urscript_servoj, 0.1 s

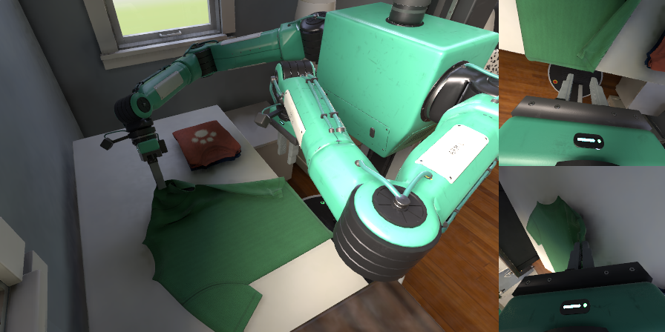R joints 69 43 -72 88 102 -69 38, 650 -154 74, 0 58 -81, 1 -81 -58, 4. L joints 90 15 -85 127 93 -94 112, 343 -14 152, -1 1 -100, 0 -100 -1, 33. Torso joints 535. Base. Camera 711 434 628, -37 -64 -67, -87 50 0
servoj([1.2079, 0.7484, -1.2546, 1.5339, 1.7760, -1.2108, 0.6559]) # right
rq_move(246) # right
servoj([1.5673, 0.2625, -1.4872, 2.2218, 1.6234, -1.6448, 1.9610]) # left
rq_move(177) # left
set_torso([0.535])
set_base([0.000, 0.000, 0.0000])

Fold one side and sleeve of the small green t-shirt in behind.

servoj([1.2103, 0.7455, -1.2565, 1.5341, 1.7743, -1.2138, 0.6616]) # right
rq_move(243) # right
set_base([0.000, 0.000, -0.0003])
